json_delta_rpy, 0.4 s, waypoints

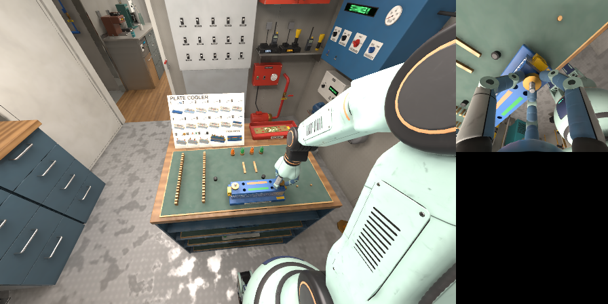R 361 -48 108, 0 0 -100, -98 -18 0, 30, tips 0 -23 147, 20 11 147, -20 11 147. Base. Head -5 49. Camera 46 204 680, 66 -5 -75, -8 -100 0

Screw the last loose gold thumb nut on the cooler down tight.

{"arm": {"position": {"x": 0.0, "y": 0.0, "z": 0.7}, "rotation": {"roll": 0.0, "pitch": 0.0, "yaw": 43.9}, "grip": 0.31, "thumb": {"thumb_x": 0.0, "thumb_y": -7.5, "thumb_z": -0.5}, "index": {"index_x": 6.6, "index_y": 3.8, "index_z": -0.9}, "middle": {"middle_x": -6.6, "middle_y": 3.8, "middle_z": -0.9}}, "base": {"forward": 0.0, "left": -0.1, "turn_left": 0.0}}
